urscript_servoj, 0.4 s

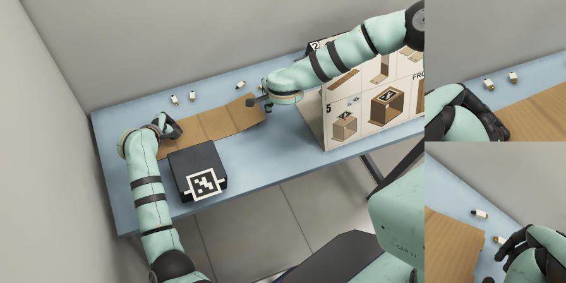R joints 116 45 -124 98 -126 66 -80, 570 -164 37, -5 5 -100, 85 -52 -7, 14, tips 14 21 90, 14 58 91, 5 36 62. L joints 55 18 -12 63 76 -75 34, 650 71 8, -16 -56 -81, -97 25 1, 0, tips 18 -37 67, 16 -31 100, 5 -37 63. Torso joints 218. Base. Camera 150 275 872, 42 -26 -87, -56 -83 -2
servoj([2.0294, 0.7778, -2.1590, 1.7092, -2.2014, 1.1500, -1.4049]) # right
rq_move(211) # right
set_thumb([0.014, 0.021, 0.090]) # right
set_index([0.014, 0.058, 0.091]) # right
set_middle([0.005, 0.036, 0.062]) # right
servoj([0.9594, 0.3108, -0.2040, 1.1031, 1.3219, -1.3119, 0.5902]) # left
rq_move(255) # left
set_thumb([0.018, -0.037, 0.067]) # left
set_index([0.016, -0.031, 0.100]) # left
set_middle([0.005, -0.037, 0.063]) # left
set_torso([0.218])
set_base([0.000, 0.000, 0.0000])

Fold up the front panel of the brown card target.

servoj([1.9758, 0.8026, -2.1974, 1.7466, -2.4083, 0.9838, -1.4208]) # right
rq_move(217) # right
set_thumb([0.014, 0.022, 0.090]) # right
servoj([0.9460, 0.3066, -0.2073, 1.1023, 1.3138, -1.3027, 0.5793]) # left
set_index([0.014, -0.039, 0.104]) # left
set_middle([0.005, -0.037, 0.062]) # left
set_base([0.000, 0.000, -0.0001])
